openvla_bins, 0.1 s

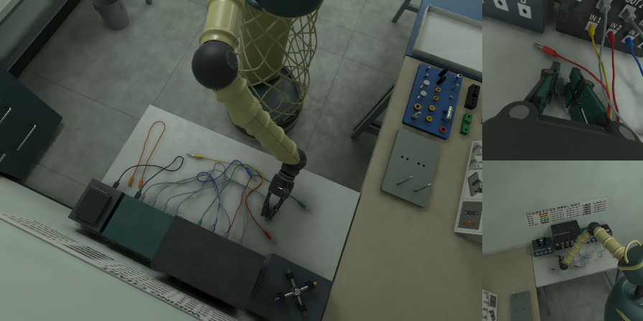R 106 198 1144, -38 87 30, -89 -43 13, 20. Base. Camera 1175, 2 -32 -95

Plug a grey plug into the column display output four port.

128 128 128 128 128 128 68 128 128 128
